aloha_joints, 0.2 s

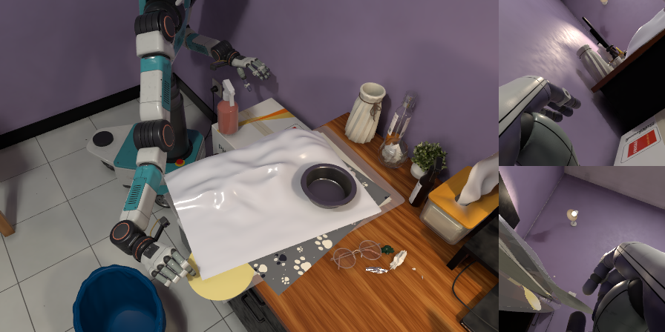R joints 32 50 87 34 95 -60 -92, 384 -879 747, 86 -34 -37, 25 -34 91, 8, tips 18 28 104, 18 66 105, 6 36 87, -9 32 78, -19 32 71. L joints -12 25 -28 137 -2 -16 10, 398 1 664, 62 -44 -64, -53 37 -77, 93, tips 15 10 122, 21 -103 119, 4 -105 123, -13 -106 119, -28 -102 98. Torso joints 172. Camera 550 -1257 1579, -9 66 -74, 99 16 3
[-0.201, 0.436, -0.490, 2.400, -0.040, -0.276, 0.170, 1.00, 0.015, 0.010, 0.122, 0.021, -0.103, 0.119, 0.004, -0.105, 0.123, -0.013, -0.106, 0.119, -0.028, -0.102, 0.098, 0.567, 0.872, 1.516, 0.596, 1.651, -1.041, -1.614, 0.08, 0.018, 0.028, 0.104, 0.018, 0.066, 0.105, 0.006, 0.036, 0.087, -0.009, 0.032, 0.078, -0.019, 0.032, 0.071, 0.172]

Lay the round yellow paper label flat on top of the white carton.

[-0.201, 0.436, -0.490, 2.400, -0.040, -0.276, 0.169, 1.00, 0.015, 0.010, 0.122, 0.021, -0.103, 0.119, 0.004, -0.105, 0.123, -0.013, -0.106, 0.119, -0.028, -0.101, 0.098, 0.566, 0.872, 1.516, 0.596, 1.651, -1.041, -1.613, 0.04, 0.018, 0.030, 0.104, 0.019, 0.061, 0.105, 0.006, 0.036, 0.087, -0.009, 0.031, 0.077, -0.018, 0.032, 0.071, 0.172]
